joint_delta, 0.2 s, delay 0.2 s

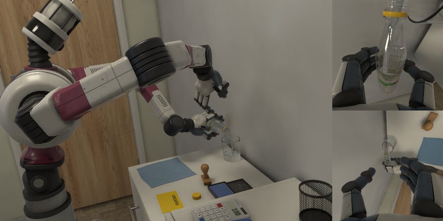R joints 127 29 66 89 -70 -44 -134, 687 -41 313, 38 45 -81, -90 -4 -44, 58, tips 0 -38 145, 23 37 147, 0 37 147, -23 37 146. L joints 105 16 39 84 11 69 -44, 785 202 122, 94 24 -26, -26 -5 -97, 51, tips 0 40 145, 23 -28 146, 0 -29 146, -23 -29 146. Torso joints 159. Camera 218 -1171 668, 23 93 -29, 95 -27 -12

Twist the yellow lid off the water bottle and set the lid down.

R500500500501500500500501t500499500i500500500m500500500r500501500 L505496497502507504488485t500468491i500515496m500516496r500517495
